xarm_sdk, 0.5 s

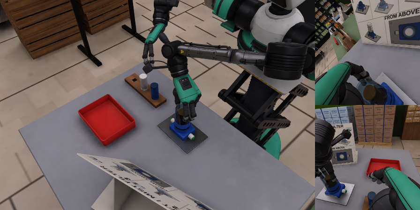R 451 -186 191, 0 64 -77, 100 0 0, 96, tips 15 -12 123, 21 106 124, 4 106 125, -13 107 122, -28 104 102. L 519 22 119, 0 1 -100, -17 -99 -1, 49, tips 16 -13 124, 24 -76 126, 5 -77 126, -10 -43 56, -22 -42 51. Base. Camera 904 468 809, -36 -57 -74, -82 57 -5
right.set_servo_cartesian([450.7, -185.8, 191.4, -179.9, -40.1, 90.0])
right.set_gripper_position(850)
right.move_thumb(15.0, -12.0, 123.1)
right.move_index(21.1, 105.6, 124.2)
right.move_middle(4.0, 106.2, 125.3)
right.move_ring(-12.5, 106.7, 121.6)
right.move_little(-28.1, 104.4, 102.2)
left.set_servo_cartesian([519.3, 22.0, 119.4, -179.6, -0.2, -9.8])
left.set_gripper_position(430)
left.move_thumb(15.7, -12.9, 124.5)
left.move_index(24.1, -76.2, 125.6)
left.move_middle(5.5, -76.6, 125.8)
left.move_ring(-9.9, -43.2, 55.7)
left.move_little(-21.8, -42.1, 50.5)
base.move(0.0, 0.0, 0.0)

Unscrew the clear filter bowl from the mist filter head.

right.set_servo_cartesian([449.7, -185.7, 191.8, -180.0, -40.1, 90.1])
right.move_thumb(14.9, -11.9, 123.1)
left.set_servo_cartesian([517.8, 21.8, 121.6, -179.7, -0.1, -10.1])
left.set_gripper_position(539)
left.move_thumb(15.1, -4.7, 123.5)
left.move_index(23.3, -84.6, 124.7)
left.move_middle(5.5, -84.6, 125.0)
left.move_ring(-9.9, -42.2, 57.7)
left.move_little(-21.1, -41.3, 51.1)
base.move(-0.1, 0.0, 0.0)
